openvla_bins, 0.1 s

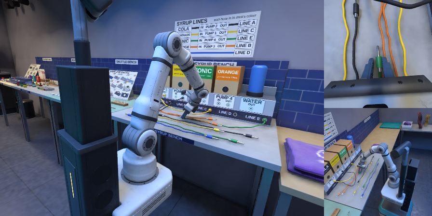R 146 54 1061, -36 69 63, 51 -42 75, 21. Base. Camera 348, 4 -96 -27

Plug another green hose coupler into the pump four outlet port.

128 128 128 128 128 128 3 128 128 128
